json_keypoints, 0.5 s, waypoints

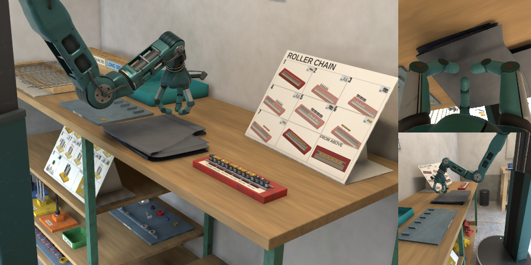R 518 -145 59, 0 -1 -100, -95 -31 0, 26, tips 0 -21 137, 18 11 136, -18 11 137. Base. Camera -835 -966 551, 83 45 -33, 49 -87 3
{"arm": {"points": [517.4, -143.8, 178.9, 539.2, -137.4, 58.8, 495.9, -151.7, 58.9], "thumb": [0.0, -21.2, 136.6], "index": [18.3, 10.5, 136.3], "middle": [-18.2, 10.5, 136.5]}, "base": [0.0, 0.0, 0.000]}

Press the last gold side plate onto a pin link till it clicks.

{"arm": {"points": [497.6, -33.4, 177.0, 511.4, -15.4, 56.9, 483.8, -52.0, 57.0], "thumb": [0.0, -21.4, 136.7], "index": [18.7, 10.2, 136.4], "middle": [-18.7, 10.2, 136.7]}, "base": [0.0, 0.1, 0.000]}
